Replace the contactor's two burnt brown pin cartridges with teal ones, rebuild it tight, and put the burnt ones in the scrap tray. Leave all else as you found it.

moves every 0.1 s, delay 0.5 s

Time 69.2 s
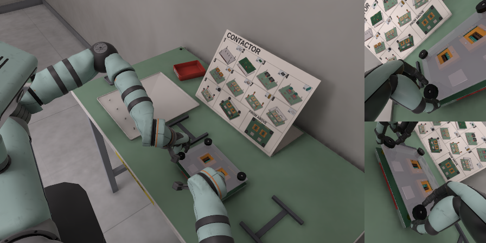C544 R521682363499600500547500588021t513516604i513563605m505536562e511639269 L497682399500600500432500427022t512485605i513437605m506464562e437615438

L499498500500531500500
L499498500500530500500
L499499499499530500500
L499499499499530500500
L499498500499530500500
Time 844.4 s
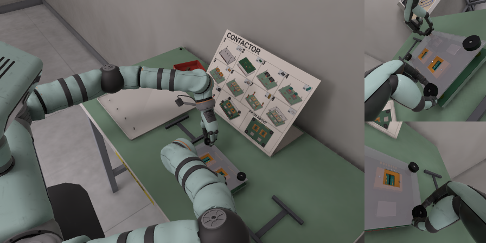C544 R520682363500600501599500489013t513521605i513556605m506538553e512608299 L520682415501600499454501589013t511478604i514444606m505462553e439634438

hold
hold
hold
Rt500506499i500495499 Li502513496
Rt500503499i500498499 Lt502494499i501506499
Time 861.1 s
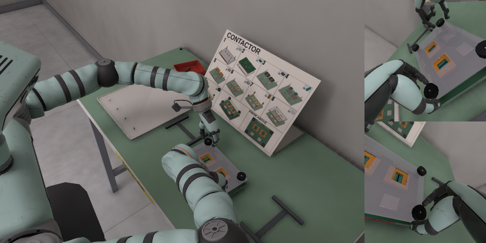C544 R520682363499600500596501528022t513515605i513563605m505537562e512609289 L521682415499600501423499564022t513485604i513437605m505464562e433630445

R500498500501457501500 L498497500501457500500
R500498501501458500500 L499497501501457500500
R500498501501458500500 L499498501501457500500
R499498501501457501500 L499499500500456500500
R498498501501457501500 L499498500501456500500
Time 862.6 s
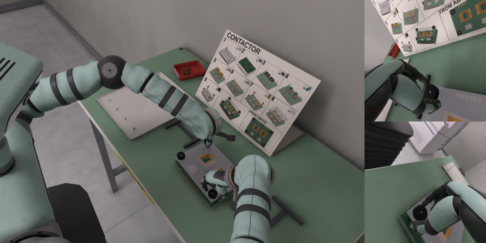C544 R521682364499600500421500561022t513515605i513563605m505537562e515627284 L520682416499600499493499400022t513485604i513437605m505464562e450609412

L499499501
R498499501
L498499501
hold
hold
Rt500501500
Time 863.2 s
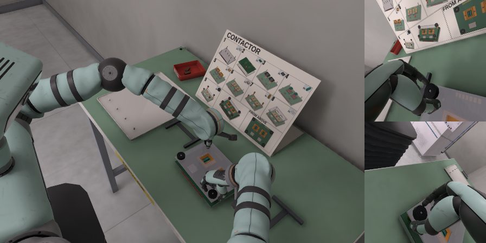C544 R521682364500600499419500559022t513515605i513563605m505537562e515627285 L520682415499600499495499400022t513485604i513437605m505464562e450611410

Rt500506500i500496501 Lt500495500i500505500
hold
Rt500505500i500496500 Li500505500
Rt500505500i500494500 Lt499500500i500505500
Rt500500499i500494500 Lt500502500i500505500
Rt500502499i500498499 Li500505500
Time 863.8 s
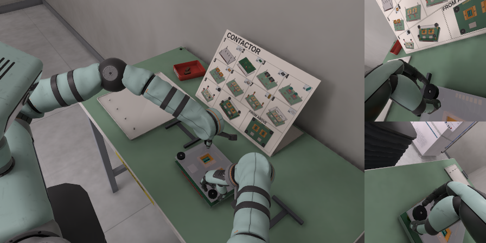C544 R521682364500600499419500559022t513515605i513563605m505537562e515627286 L520682416499600499495499400022t513485604i513437605m505464562e450611410

Rt501508498i501493498m500500499 Lt500496500i500504499
Rt501515497i501488496m500500497 Lt501489498i501509497m500500498
Rt501518495i502485495 Lt501483497i502515495m500500497
Rm500500497 Lt501484496i502515495
R499498501500505500500i502484495m500500497 L498498500500505500500t501484496i502516494m500500497
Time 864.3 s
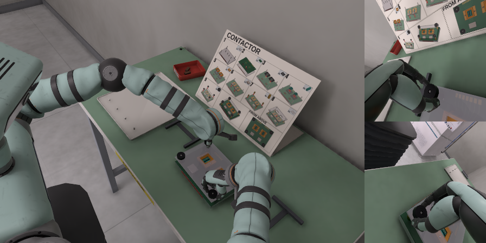C544 R520682364500600499419500559015t513519604i513557606m505537562e515627286 L520682416499600499495499400017t513483604i513444606m505464562e450611410

R499498501500513500500 L498498500500512500500t502485496e497494506
R499498501500521499500m500500497 L498498500500521500500m500500497
R499497500500529499500t501514497i502487497 L498498500500529500500
R498497500500533500500t501509498i502492498m500500498e495488480 L498498500500533499500
R498498500501534500500t501508498i501493498m500500498e494484483 L498498500500534499500t499486496i503516495m500500498
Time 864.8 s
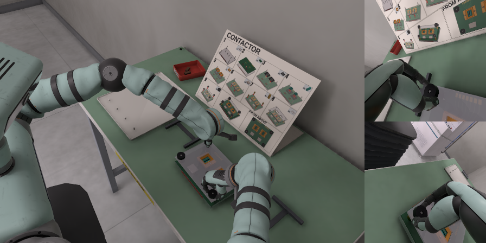C544 R521682364500600499420500560012t513522604i513556605m505537559e515627285 L520682416499600499494499400013t512480604i513445605m505464559e450611410

R499499499500534500500t502510498i501491498m500500498 L498498500500534500500
R499498499500534500500t502512497i500490497 L498498500499534500500
R498498499500534499500t502513497i501488497m500501498 L498499500499534500500m500499498
R498498500500533499500t503514496i502486496m500501499 L499499500500534500500
R498498500500533500500t503515495i503484495 L498498500499534500500
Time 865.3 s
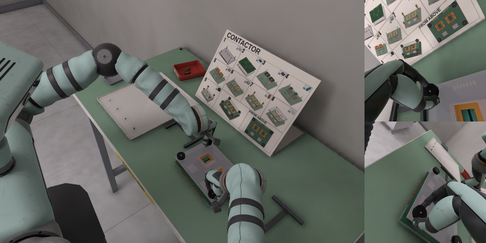C544 R521682364500600499458501591012t512522604i514556605m505537555e514623277 L520682416499600500448500415012t515479604i513445605m505464556e445605420

R499498500500534500500 L498498500499534500500
R499498500500535500500t503515496 L498499500499534499500
R498498500500535499500 L498499500499534499500
R498498500500534499500 L498499501499533500500
R499498500500534499500e503494526 L498499501500533500500
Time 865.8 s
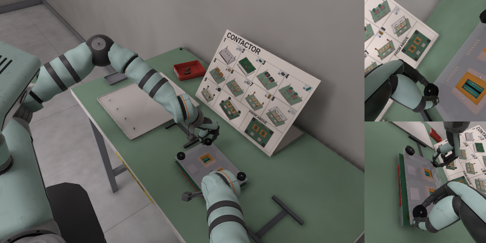C544 R521682364499600499522501598012t512523604i513556605m505538553e511612272 L520682415499600501406499465012t514478604i513445605m505463553e437607435

R499498500499534499500 L498499500500534500500
R498498500499534500500 L498499500499534500500
R499498500499535500500 L498499500499535500500t497488497i502517494
R499498500498535500500t505515495 L498499499500535500500
R498498500498529499500 L497499499500529500500
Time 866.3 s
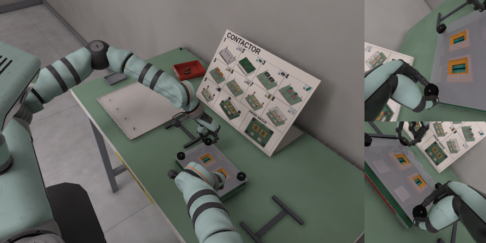C544 R521682363499600501577500564011t511523604i514556605m505538553e511610278 L521682415500600501404500528012t514478604i513445605m505463553e431617445

R498498500499521499500 L497499499500521500500
R499497500499513500500 L498499500501513500500
Lt494488497i503516495
R498498500500499500500t506516496i500486496 L497498499500499500500
hold
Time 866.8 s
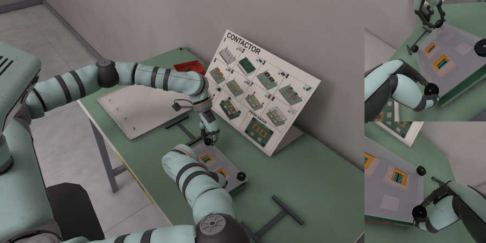C544 R520682364499600501600501506011t511523604i514556605m505538553e511605295 L521682415501600500440500580012t516478604i512445605m505463553e435632443

hold
hold
L498498500t493488496
Rt507516495i502485495 Lt493487496i504519494
R499498499500504500500t507517495 L498499500500502500500
